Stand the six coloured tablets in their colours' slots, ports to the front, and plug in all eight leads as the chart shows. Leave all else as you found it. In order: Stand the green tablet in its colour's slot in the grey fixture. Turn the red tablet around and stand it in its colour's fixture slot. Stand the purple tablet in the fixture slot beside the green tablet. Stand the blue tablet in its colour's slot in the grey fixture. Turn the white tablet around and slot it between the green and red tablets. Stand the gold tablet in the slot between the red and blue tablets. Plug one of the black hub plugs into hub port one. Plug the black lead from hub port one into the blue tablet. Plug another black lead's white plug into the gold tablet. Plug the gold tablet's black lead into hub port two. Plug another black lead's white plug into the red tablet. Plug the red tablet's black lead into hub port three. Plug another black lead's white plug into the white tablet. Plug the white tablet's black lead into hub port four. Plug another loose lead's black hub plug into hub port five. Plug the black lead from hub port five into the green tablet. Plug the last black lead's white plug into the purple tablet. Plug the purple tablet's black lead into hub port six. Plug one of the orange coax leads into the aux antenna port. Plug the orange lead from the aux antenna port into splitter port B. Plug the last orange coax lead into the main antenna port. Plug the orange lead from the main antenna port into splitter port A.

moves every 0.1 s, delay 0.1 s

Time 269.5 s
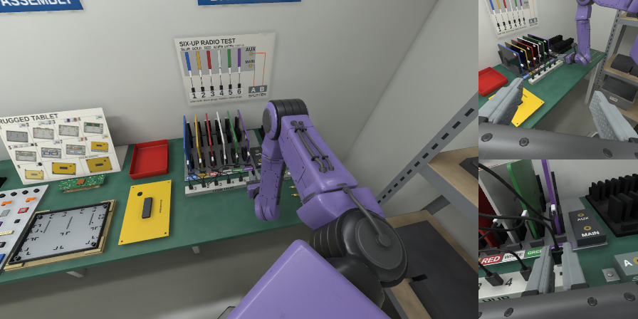C547 R516663387483527595598500518016e528565347 L406585259562529573572517433094e402590144 E458547

hold
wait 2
R500501500
R501503499499500500500
R502504499498500500500
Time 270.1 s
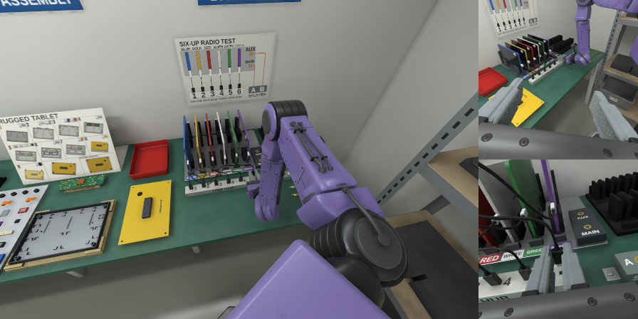C547 R516664387483527595598500518016e527566347 L406585259562529573572517433094e402590144 E458547

R503506498
R502506499498500499500
R502507499
R501507499
